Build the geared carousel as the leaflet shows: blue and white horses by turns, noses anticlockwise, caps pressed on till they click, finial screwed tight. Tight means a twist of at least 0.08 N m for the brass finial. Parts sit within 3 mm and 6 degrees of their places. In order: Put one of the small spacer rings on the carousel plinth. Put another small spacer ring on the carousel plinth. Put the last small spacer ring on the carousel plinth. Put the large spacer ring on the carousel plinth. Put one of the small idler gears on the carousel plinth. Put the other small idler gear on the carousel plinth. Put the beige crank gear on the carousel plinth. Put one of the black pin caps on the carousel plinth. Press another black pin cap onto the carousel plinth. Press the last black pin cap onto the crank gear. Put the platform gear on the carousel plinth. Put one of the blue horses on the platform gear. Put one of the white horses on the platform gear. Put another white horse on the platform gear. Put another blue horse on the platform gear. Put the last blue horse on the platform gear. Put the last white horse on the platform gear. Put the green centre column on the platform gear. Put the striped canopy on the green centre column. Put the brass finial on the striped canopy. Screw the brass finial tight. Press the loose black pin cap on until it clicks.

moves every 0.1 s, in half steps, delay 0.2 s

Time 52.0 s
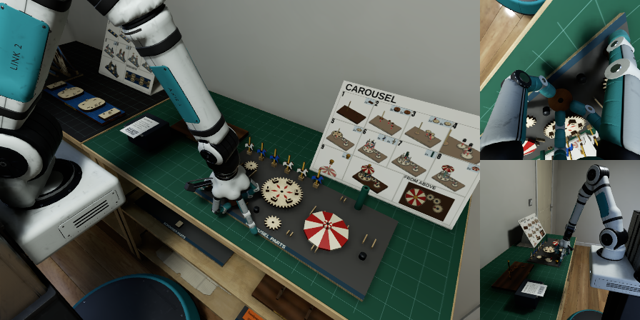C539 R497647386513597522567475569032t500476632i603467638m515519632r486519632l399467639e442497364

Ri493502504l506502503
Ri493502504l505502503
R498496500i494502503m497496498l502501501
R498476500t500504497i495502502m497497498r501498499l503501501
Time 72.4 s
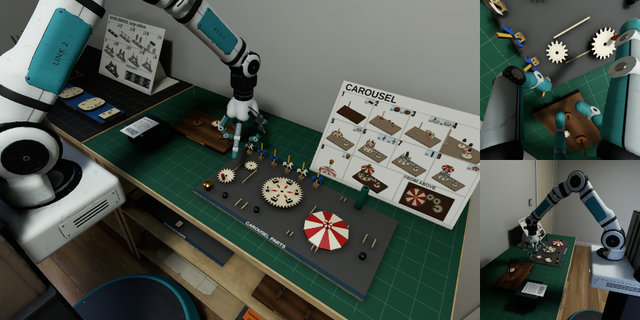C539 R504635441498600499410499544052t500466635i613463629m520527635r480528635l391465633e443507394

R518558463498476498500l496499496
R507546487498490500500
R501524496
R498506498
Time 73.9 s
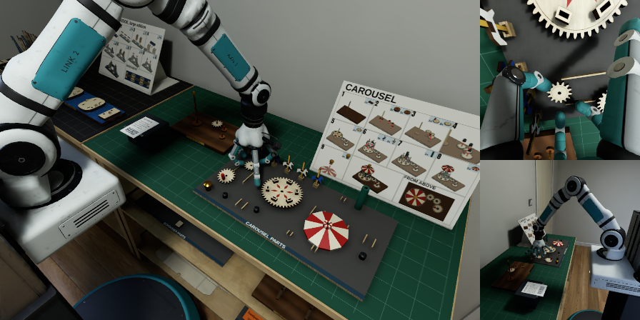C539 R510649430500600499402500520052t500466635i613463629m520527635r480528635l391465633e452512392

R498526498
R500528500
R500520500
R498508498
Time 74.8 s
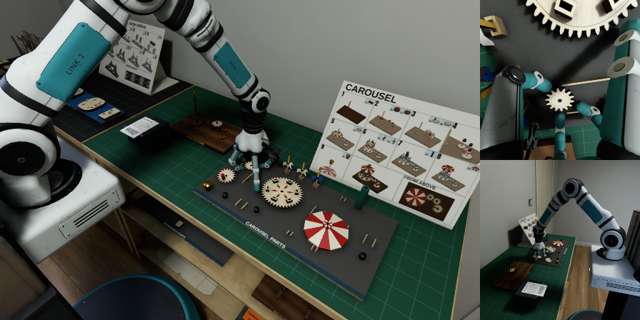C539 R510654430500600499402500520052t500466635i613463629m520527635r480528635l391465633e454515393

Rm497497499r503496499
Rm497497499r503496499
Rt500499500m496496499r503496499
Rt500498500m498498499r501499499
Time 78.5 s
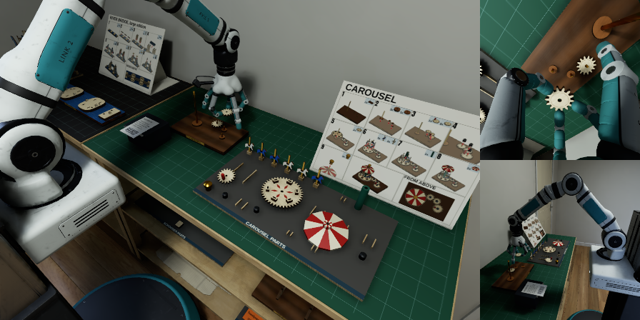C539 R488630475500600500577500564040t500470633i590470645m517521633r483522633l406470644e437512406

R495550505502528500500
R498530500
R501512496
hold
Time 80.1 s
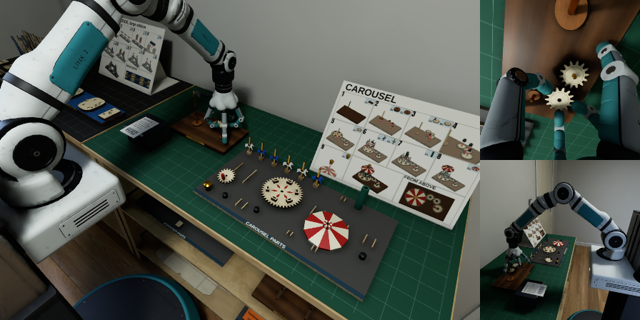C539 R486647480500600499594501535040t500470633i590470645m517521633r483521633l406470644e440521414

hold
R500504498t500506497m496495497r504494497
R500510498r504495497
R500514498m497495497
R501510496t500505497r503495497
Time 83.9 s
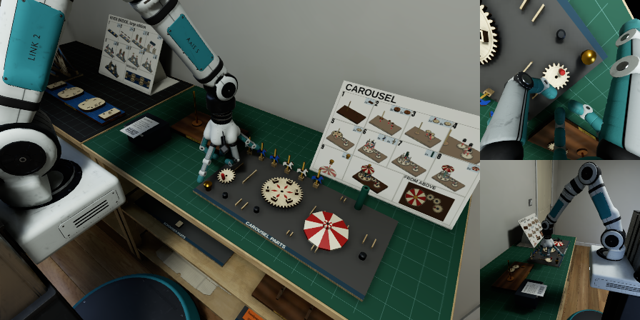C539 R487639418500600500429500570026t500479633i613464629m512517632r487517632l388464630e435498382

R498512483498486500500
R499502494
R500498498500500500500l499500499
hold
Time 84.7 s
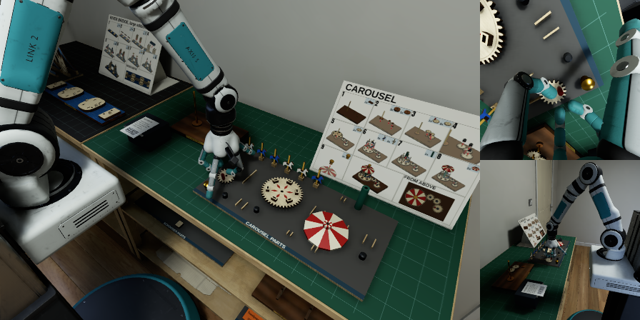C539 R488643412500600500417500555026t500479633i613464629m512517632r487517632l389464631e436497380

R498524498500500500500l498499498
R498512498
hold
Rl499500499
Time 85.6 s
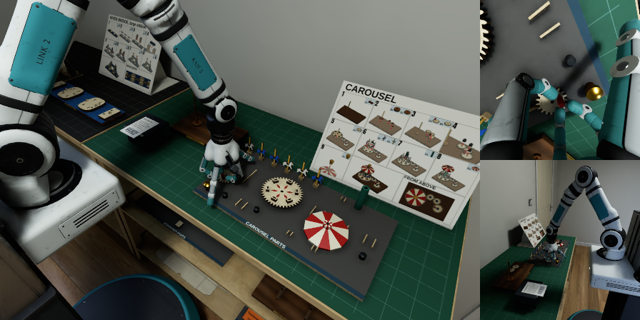C539 R488650412500600500416500555021t500482633i613464629m511515633r489515633l389464631e441501383

Rt500505500m497496500r503496500
Rt500505500m497496500r503496500
Rt500505500m497496500r503496500
Rt500500499m500500499r503496500
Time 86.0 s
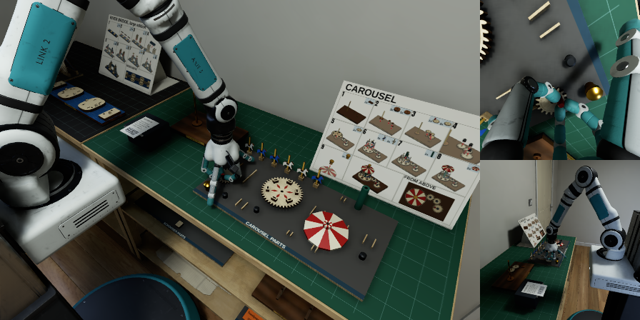C539 R488650412500600500416500555010t500488633i613464629m508511633r492511633l389464631e441501383

Rt500502498i499500500m498497498r502498498
Rt500506495i495501504m496495495r503496495l501500501
R500492498t500508494i494502505m495494494r503496494l505501504
R500482498i494502505m496495495l507502506
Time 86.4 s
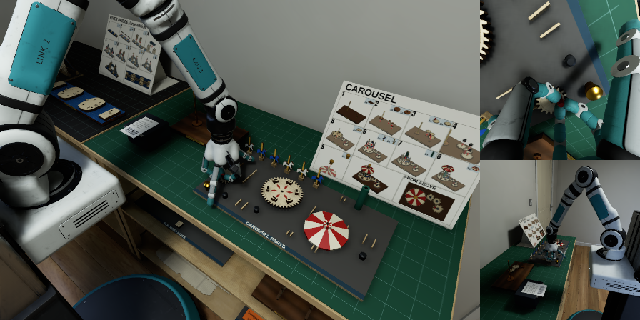C539 R488650412500600500416500555007t500488633i612464630m508510633r493509633l389464631e441501383

R498474498i494502505m496494496l507502506
R498470498i494502505r504495496l506502505
R498480498i494502504l505502504
R500492498i494502504
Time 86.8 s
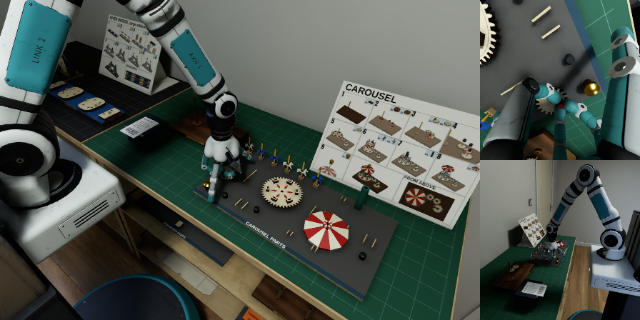C539 R488646412500600500416500555006t500489632i605466635m507510633r493509632l395466636e439499381

Ri494502504m496494495l502501502
Ri493502504
R498496500500502500500t500507495i493502504
R498480508500510500500i493502504l501500500
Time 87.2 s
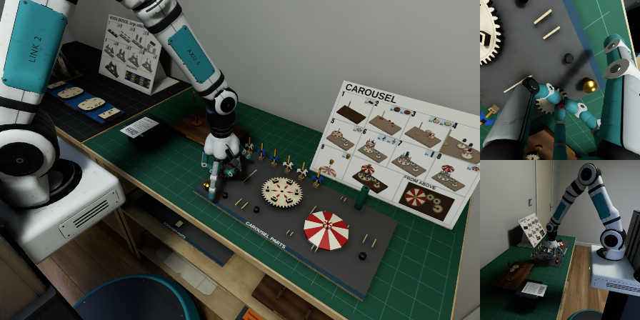C539 R488644412500600500416500555006t500489632i598468640m507510633r493509632l400467640e438498380

R498466520500522502500i494502503l501500501
R494464544497542503500l502501501
R491472568497558505500m496493494r505494495l504501502
R489482577497566505500t500509494m495493494l502501501
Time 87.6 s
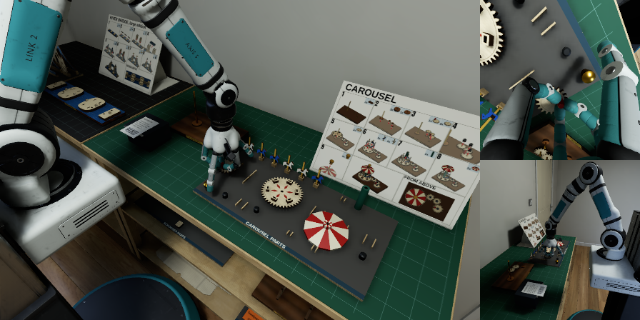C539 R487640415499600500424500565006t500489632i590471645m507510633r493509632l401468640e436497380

R490490574499568506500t500509493m495492493r505493494l503501502
R491494568499568506500l504501502
R494496566501568506500l503501502
R492498564501568506500
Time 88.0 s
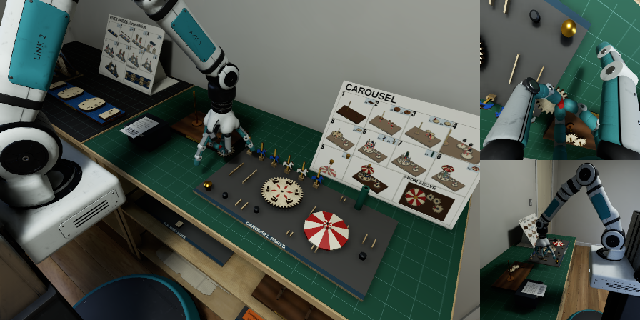C539 R485636431495600499463499593006t500490632i589471645m507509633r493509632l404469642e435499386

R492498564503570507500l501501501
R492498566503570507500l501500500
R491500568505568507500l500500499
R490502572505568505500
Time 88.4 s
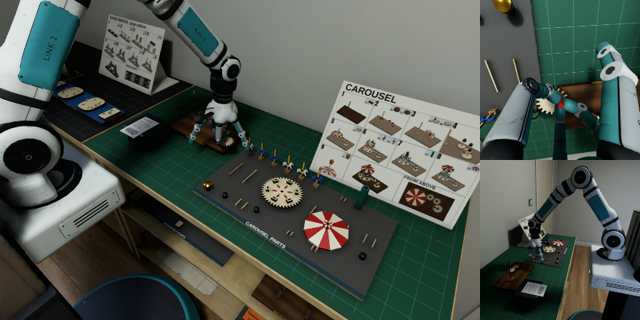C539 R484636446490600503515499599006t500490632i589471645m507509633r493509632l407470644e437503392

R489502576505568505500l502501501
R489506576505558503500
R492514566505546503500
R495518542503528503500
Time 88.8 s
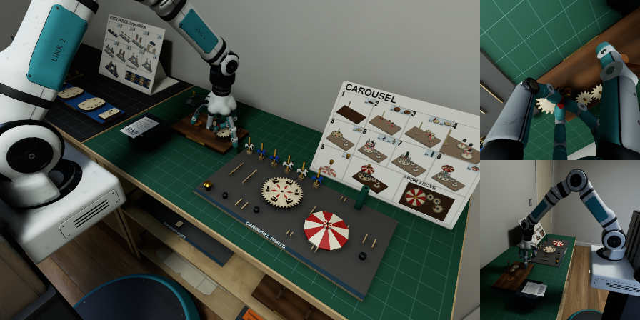C539 R482637462490599510561498580006t500490632i589471645m507509633r493509632l408470644e437506398

R498518516502510500500
Rt500508495m495493495r504494495l501500500
Rt500506496m496495496r503495496
R500498498l501500500
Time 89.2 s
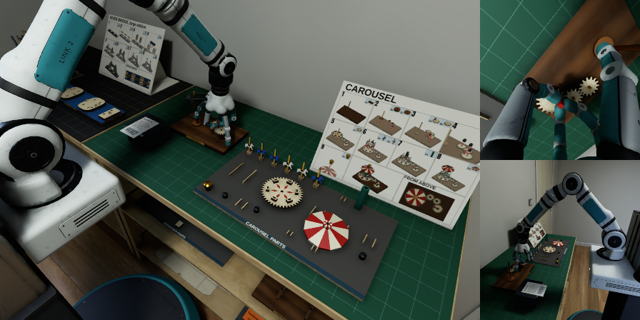C539 R481641471491599513573498568006t500490632i589471645m507509633r493509632l410471645e438510404

Rm496494495
hold
hold
R500504498498500498500
R500510498
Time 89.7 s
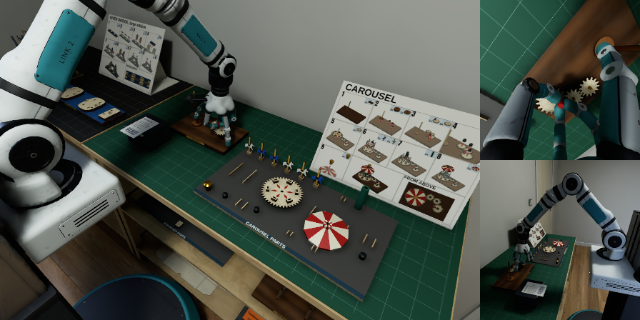C539 R481641471491599514573498568006t500490633i589471645m507510633r493509632l411471645e438510404

R500512498498500498500
R500510498
R498506498
hold
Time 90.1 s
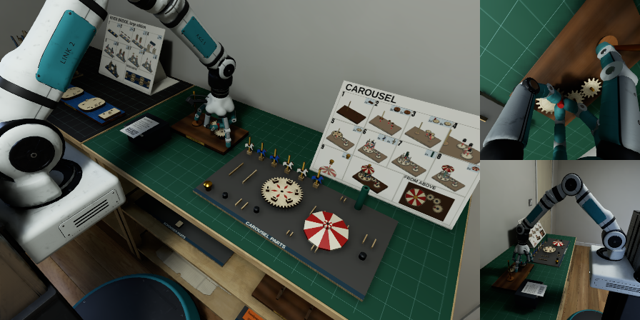C539 R481643471492599513573497568006t500490633i589471645m507510633r493509632l411471645e438511405

hold
hold
R500504498
R500510498
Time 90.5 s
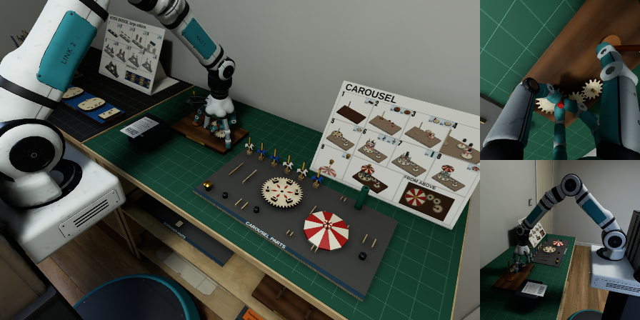C539 R481644471492599512573497568006t500489633i589471645m507510633r493509632l411471645e439512405

R500512498
R500508498
R500504498
hold
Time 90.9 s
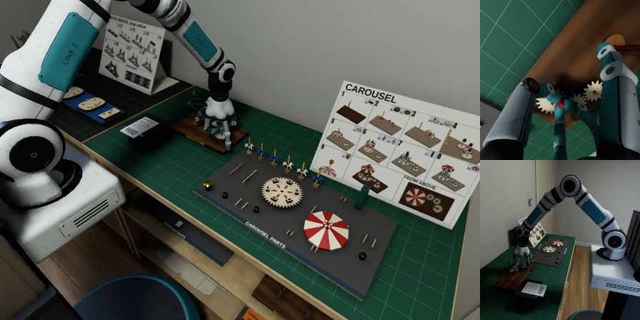C539 R481646471492599512573497568006t500489633i589471645m507510633r493509632l411471645e439513406

hold
Rt500503498m498497498r502498498
R498500498500502500500t500500501m500499500r500499500
Rt500499500m500501500r500501500
R500500498500500500500m500501500r499501500
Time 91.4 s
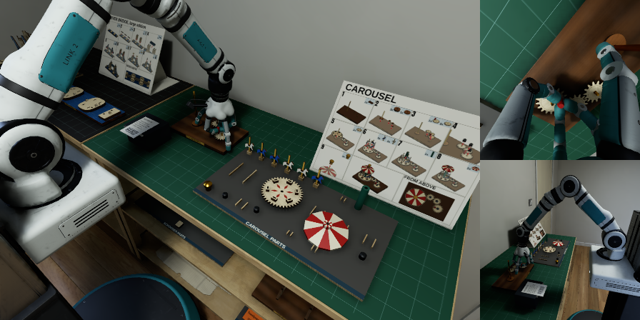C539 R481647471492599512573497568006t500489633i589471645m507510633r493509633l411471645e439513406

R501500496t500499499m500501499
Rt500499499m501501499r499501499
Rt500494499i502499499m503504499r497504499l498500499
R500494498t500494500i512496494m504505500r497505500l488496493
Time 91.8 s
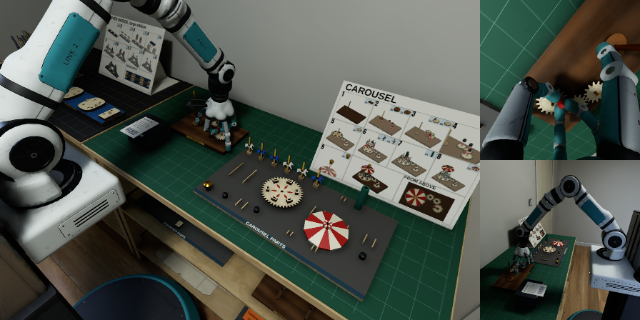C539 R481647471492599512574497568010t500488633i589471645m508511633r492510633l411471645e439513406

R500478498t500496500i516495491m502503500r498503500l487496492
R501464496i518494488r499502501l487496492
R502462482500498500500t500497500i513496490m501502500r498503500l489496492
R504472464500496500500l492497494
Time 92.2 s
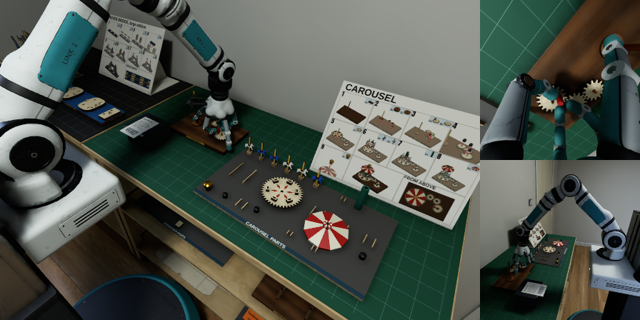C539 R481644471492599512574497568020t500482632i601467639m511515633r490514632l401468639e439512406

R508486436498492498500i505499496r499502500l493497495
R511498412497490497500i503499497l495498496
R510506398495486497500l496499496
R512510392495484497500
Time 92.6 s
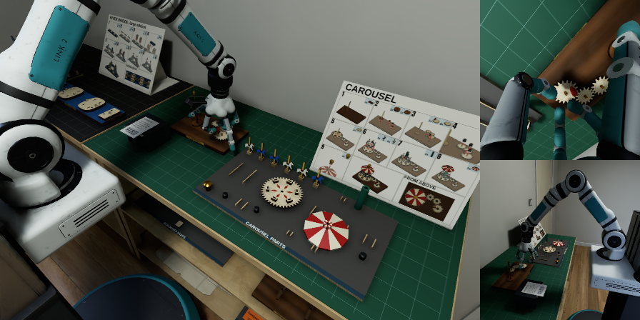C539 R482640461493599511571497571025t500479632i612464630m512517633r488516632l390464632e437507400

R512512390493482496500i502499498
R514514390493482494500i503499497l498499498
R514514392493482494500l498499498
R512512392493482494500i501500499
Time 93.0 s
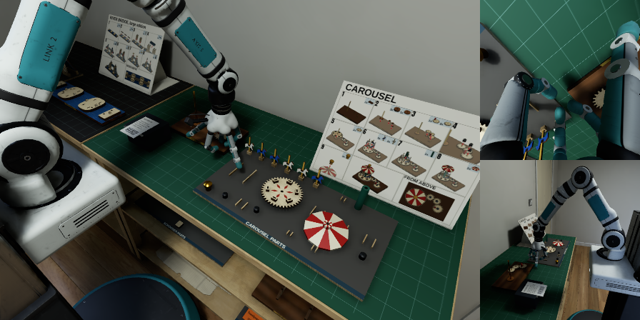C539 R485642438495600507561498579025t500479632i611464631m512517633r488517632l391465633e438503391

R512512392495484495500i501500499
R511514394495486495500l496499496
R512514400495488495500i502499498
R509512412495490497500l497499498
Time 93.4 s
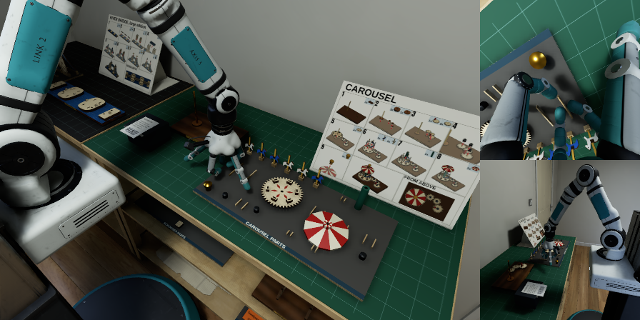C539 R487645414498600503551499586025t500479632i611464631m512517633r488517632l392465633e439500383

R507506432
R506504456498498500500l496499496
R501502478
hold
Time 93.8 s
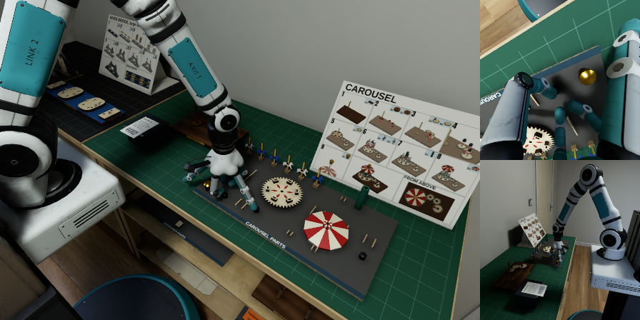C539 R489648397499600501546500589025t500479632i613463629m512517633r488517632l390464632e441498376

hold
hold
hold
hold
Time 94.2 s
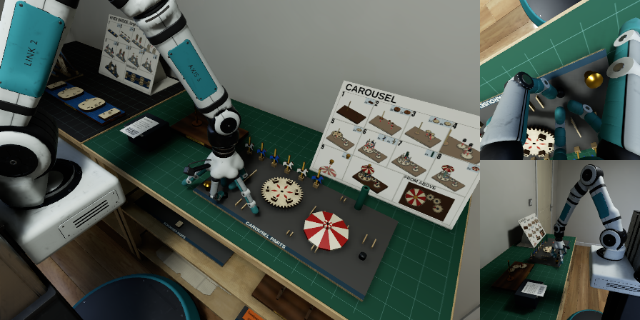C539 R489648396499600500545500589025t500479632i613463629m512517633r488517632l388464629e441498375

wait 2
R500514500500500498500
R500528502
R500528502
R500520500
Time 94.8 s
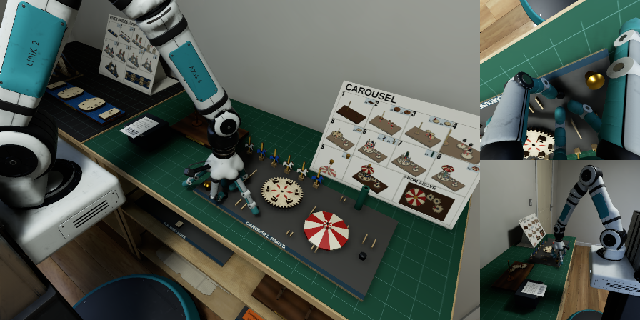C539 R490650396500600500545500589025t500479632i613463629m512517633r488517632l388464629e442499375

R498510498
hold
hold
Rt500502500m499498500r501499500
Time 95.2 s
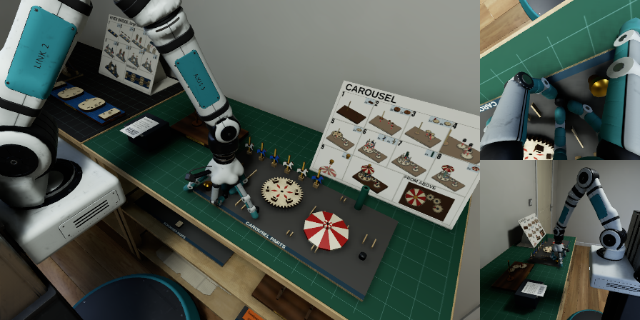C539 R490654396500600500545500589025t500479632i613463629m512517633r488517632l388464629e445502377

Rt500505500m497496500r503496500
hold
Rt500505500m497496500r503496500
Rt500505500m497496500r503496500
Rt500505500m497496500r503496500
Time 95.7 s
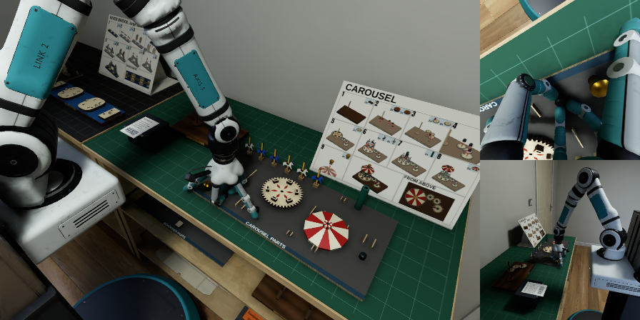C539 R490654396500600500545500589018t500483632i613463629m510514633r490514632l388464629e445502377

Rt500500499m500499499r500499499
Rt500507494i498501502m496494494r504494495l503501502
Rt500514487i495502504m492489488r508489488l505502505
R498492500t500518484i493503507m490486486r510486486l506502505
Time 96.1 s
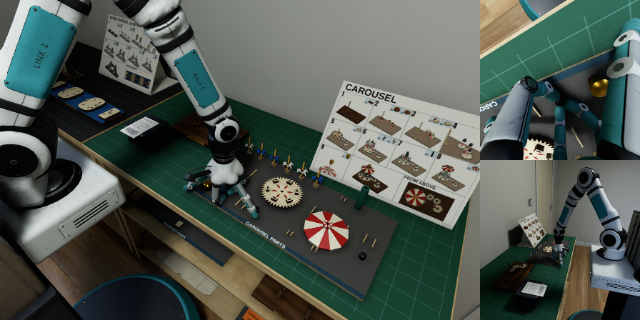C539 R490654396500600500545500589012t500486633i613463629m508512634r492512633l388464629e445501377

R498482500i494502505l506502505
R498474498i494502505m490485486l506502505
R500472498i494502505l506502505
R500480498i494502504l506502504
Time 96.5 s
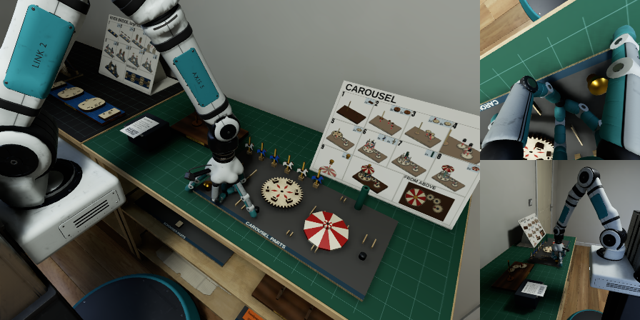C539 R490652396500600500545500589010t500487631i607466634m508511632r492511632l393466634e444501376

Ri494502504l506502504
Ri496501502l507502504
Ri495501503l507502504
R500496502i495501503l507502504
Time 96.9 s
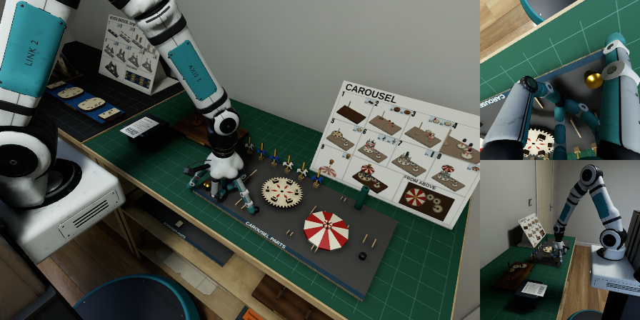C539 R489649396500600500545500589010t500487632i600468640m508511632r492511632l400468640e441499375

R498482510i495502503l506502503
R497468524
R492464554
R488468583
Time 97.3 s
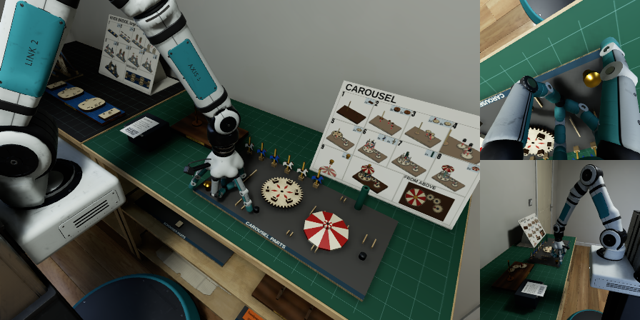C539 R490647397500600500545500589010t500487632i594469643m508511632r492511632l408470644e440498375

R485476603i498500501r511486486l501500501
R486484610
R486488610
R486488610
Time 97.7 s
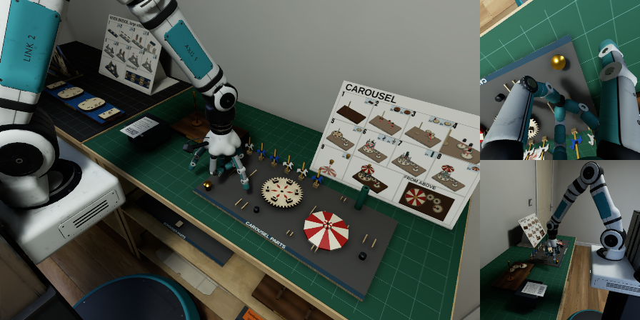C539 R487641414500600500545500589010t500487632i593470644m508511632r492511632l410471645e435497380

R484488609
R484488607
R486488608
R486488610502498500500
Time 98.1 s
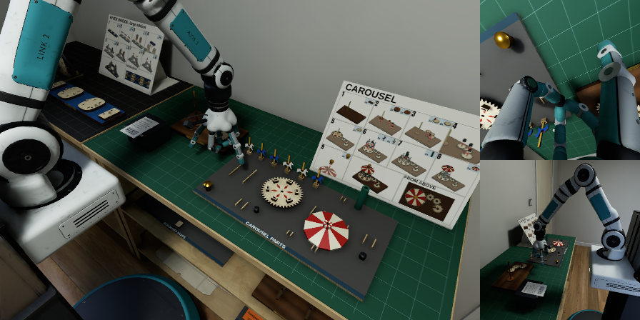C539 R484638438500600499545500589010t500487632i591470645m508511632r492511632l410471645e434501391

R486488610502492500500
R486490610502486500500
R486498608502478500500
R485508603502470500500
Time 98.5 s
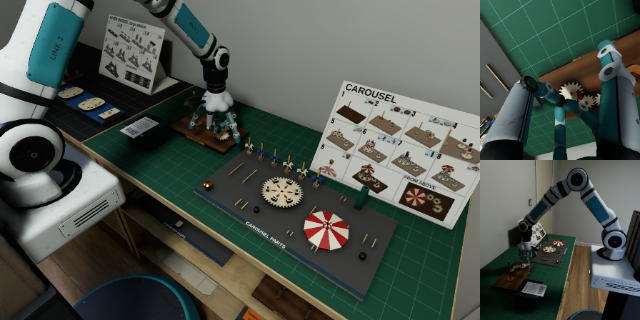C539 R482636462500600500543500590010t500487632i591470645m508511632r492511632l411471645e434506402

R488526581502472500500
R492538554502480500500
R498536526502488500500
R500524508
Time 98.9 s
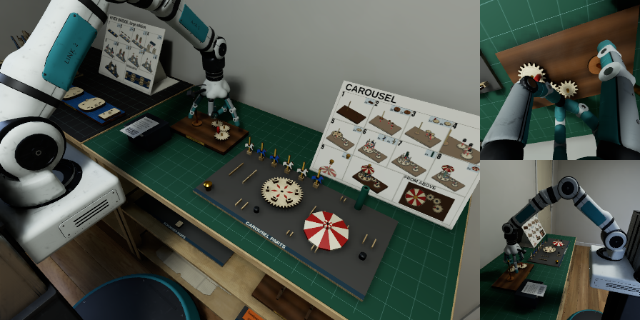C539 R479638484500600499525501597010t500487632i591470645m508511632r492511632l411471645e434517414

R500512498
Rt500517485m489487486l499500499
hold
hold
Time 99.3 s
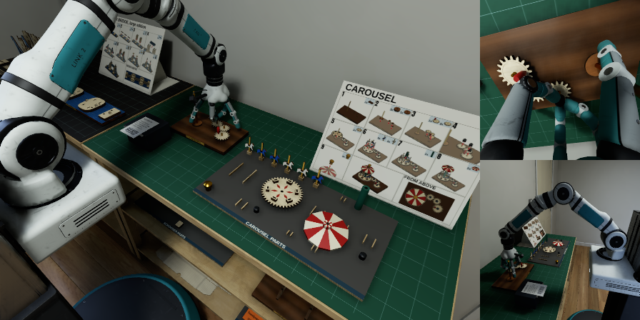C539 R478644488500600500520500598010t500487632i591470645m508511632r493511632l411471645e436521417

Rl501500500
hold
R501498496
hold
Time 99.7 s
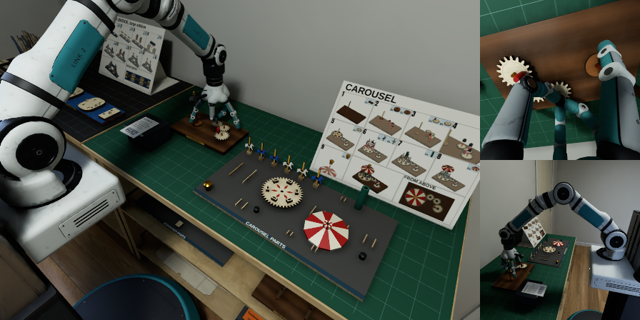C539 R478645488500600500520500598010t500487632i591470645m508511632r493511632l410471645e436521417

R501498496
hold
hold
R501504496
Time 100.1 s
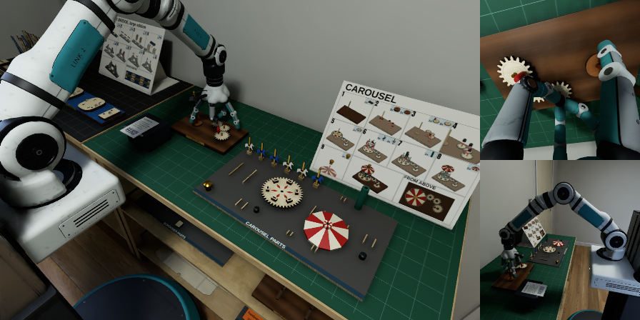C539 R478645488500600500520500598010t500487632i591470645m508511632r493511632l411471645e436521417

R503510497
R502514498
R500512498
R500506498
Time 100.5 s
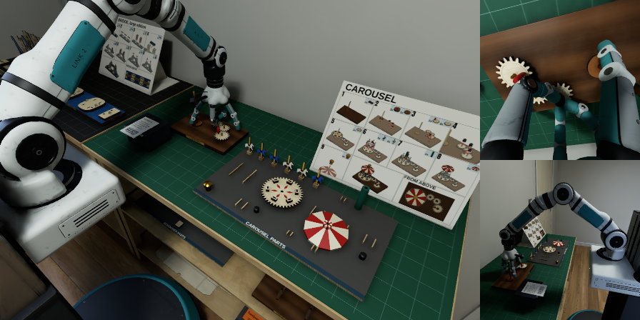C539 R479646488500600500520500598010t500487632i591470645m508511632r493511632l411471645e436522417

hold
hold
R500506498
R500514498
